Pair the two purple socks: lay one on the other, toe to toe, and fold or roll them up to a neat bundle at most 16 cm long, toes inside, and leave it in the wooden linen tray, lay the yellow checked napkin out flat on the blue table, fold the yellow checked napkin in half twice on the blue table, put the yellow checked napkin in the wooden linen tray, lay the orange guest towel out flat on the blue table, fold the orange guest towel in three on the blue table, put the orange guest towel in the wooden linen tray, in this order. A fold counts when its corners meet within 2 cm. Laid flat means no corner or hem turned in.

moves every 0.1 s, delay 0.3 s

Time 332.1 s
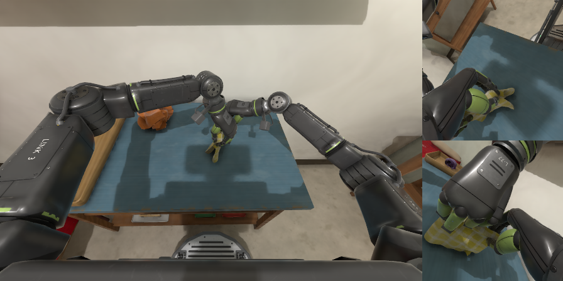C551 R519613361463592513414460531000t516541623i524556625m506555625r490543556l478542551e602588288 L511614339468594512412466532000t516460623i524447625m507447625r490457556l478458551e439554312 E500551

R514509493501500503500 L514509493502500504500
R514510493501500502500 L514509493502500503500
R515511493 L515510493501500502500
R515511493501500501500 L515511493501500502500
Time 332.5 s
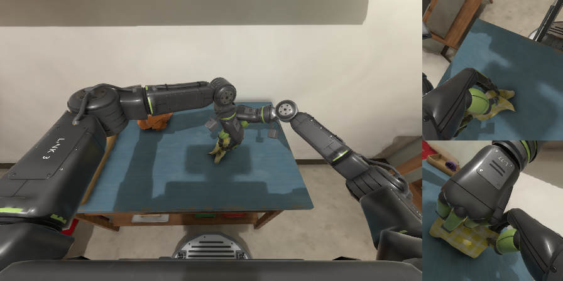C551 R526618359458589515416455531000t516541623i524556625m506555625r490543556l478542551e605591283 L518619336462591514414459531000t516460623i524447625m507447625r490457556l478458551e447555313 E500551

R515511493 L515511494501500503500
R515511494500500501500 L515510493501500503500e520513497
R514510494e507503492 L515510493e517519496
R513510494 L514510493501500500500e514519495
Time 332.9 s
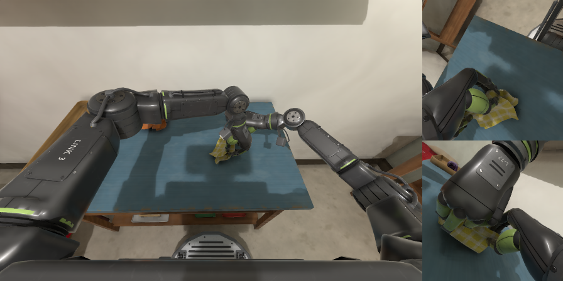C551 R532623356456588516417453530000t516541623i524556625m506555625r490543556l478542551e608594277 L523623334459590515416456531000t516460623i524447625m507447625r490457556l478458551e456557313 E500551

R513508495 L513509494
R512509494 L512509494
R512509494 L512508494
R512507495 L512506495
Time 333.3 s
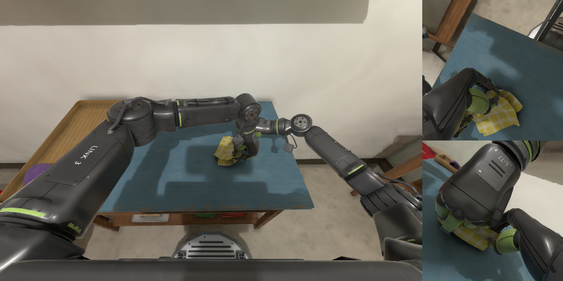C551 R538627354455588516417453530000t516541623i524556625m506555625r490543556l478542551e611594274 L530627332457589516417454530000t516460623i524447625m507447625r490457556l478458551e462563311 E500551

R511505495 L511506495
R509504495 L509505495
R508504495 L508504496
R508503496 L508503496
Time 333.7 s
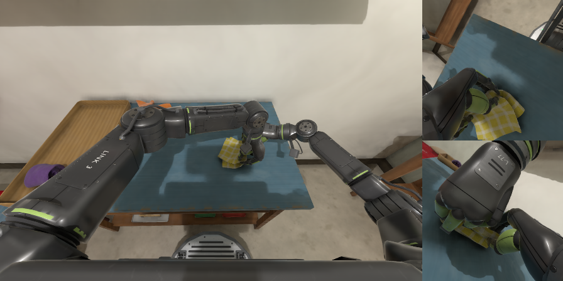C551 R544631352455588516417453530000t516541623i524556625m506555625r490543556l478542551e612595270 L536632330457589516417454530000t516460623i524447625m507447625r490457556l478458551e467566309 E500551

R507502496 L507502496
R505502497 L505501497e507506497
R502500498 L502501498
R500499499
